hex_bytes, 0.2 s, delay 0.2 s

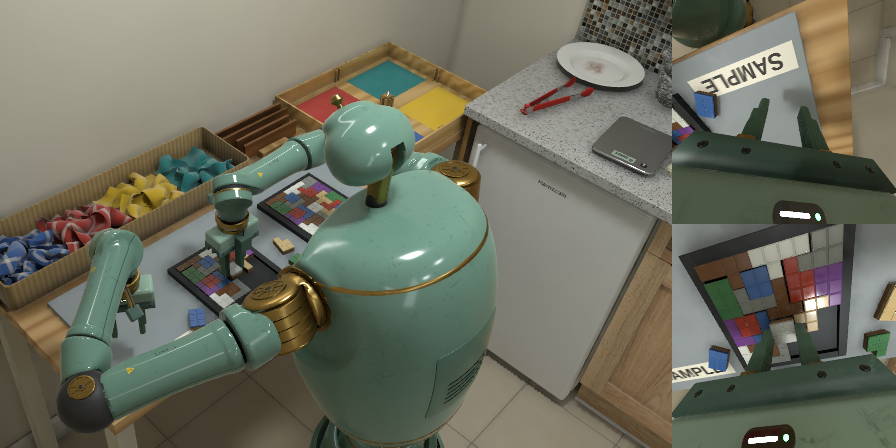R -127 1163 1140, 0 100 0, 68 0 74, 31. L -305 1133 925, 0 100 0, -96 0 -26, 41. Base. Camera 1215, 6 67 74, 100 -9 0

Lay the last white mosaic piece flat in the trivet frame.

807800832800800800BE3800800800800800800A0B800800800
